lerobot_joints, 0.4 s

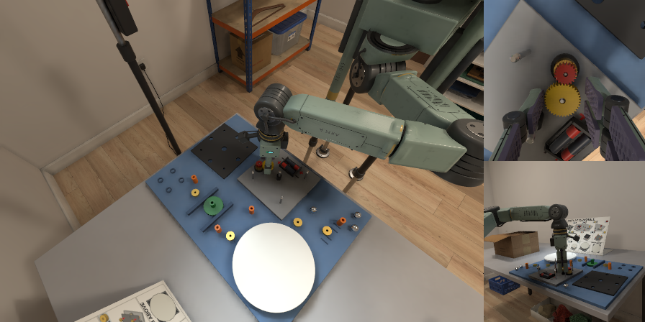R joints -53 105 83 125 74 87 -24, 600 -80 64, 0 0 -100, -76 -64 0, 43. Torso joints 554. Base. Camera 894 138 666, -34 -40 -85, -71 70 -4
{"j1.pos": -52.5, "j2.pos": 104.9, "j3.pos": 83.1, "j4.pos": 125.5, "j5.pos": 73.9, "j6.pos": 87.2, "j7.pos": -23.5, "grip.pos": 35, "t1.pos": 554.4, "forward.pos": 0.0, "left.pos": 0.0, "turn_left.pos": 0.0}

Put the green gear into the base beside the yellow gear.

{"j1.pos": -52.3, "j2.pos": 106.3, "j3.pos": 80.4, "j4.pos": 122.9, "j5.pos": 71.1, "j6.pos": 89.1, "j7.pos": -22.0, "grip.pos": 35, "t1.pos": 554.5, "forward.pos": 0.1, "left.pos": 0.0, "turn_left.pos": 0.0}
